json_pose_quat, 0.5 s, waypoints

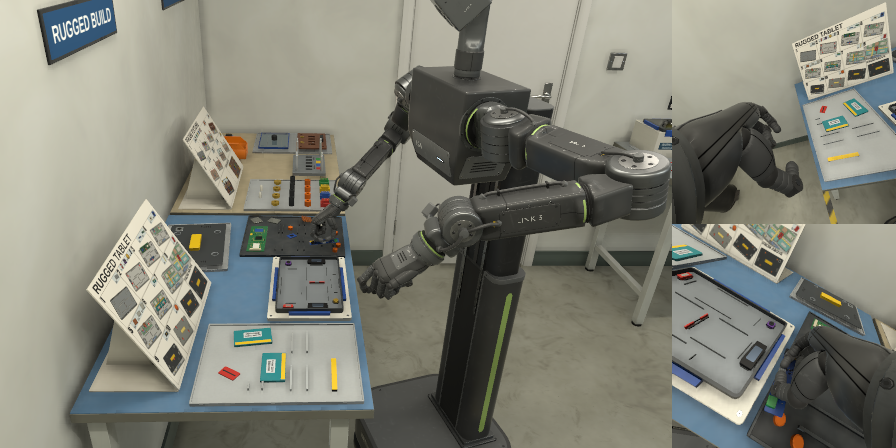R 312 -256 57, 2 30 -95, 97 -24 -6, 1, tips 15 29 90, 16 47 92, 5 37 55, -8 36 49, -18 35 44. L 399 374 307, 0 -31 -95, -100 0 0, 30, tips 13 -10 91, 13 -69 92, 5 -37 62, -8 -33 56, -18 -32 49. Base. Camera 767 1140 875, -30 -84 -46, -95 32 3
{"right": {"position": [0.312, -0.256, 0.057], "rotation": [0.116, -0.779, -0.607, -0.101], "gripper": 0.001, "thumb": [0.015, 0.029, 0.090], "index": [0.016, 0.047, 0.092], "middle": [0.005, 0.037, 0.055], "ring": [-0.008, 0.036, 0.049], "little": [-0.018, 0.035, 0.044]}, "left": {"position": [0.399, 0.374, 0.307], "rotation": [0.110, 0.698, -0.698, 0.111], "gripper": 0.030, "thumb": [0.013, -0.010, 0.091], "index": [0.013, -0.069, 0.092], "middle": [0.005, -0.037, 0.062], "ring": [-0.008, -0.033, 0.056], "little": [-0.018, -0.032, 0.049]}, "base": [0.000, 0.000, 0.000]}

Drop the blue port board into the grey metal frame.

{"right": {"position": [0.316, -0.196, 0.056], "rotation": [0.147, -0.582, -0.795, -0.083], "gripper": 0.000, "thumb": [0.015, 0.033, 0.089], "index": [0.017, 0.042, 0.089], "middle": [0.005, 0.037, 0.054], "ring": [-0.008, 0.035, 0.049]}, "left": {"thumb": [0.014, -0.010, 0.091]}}
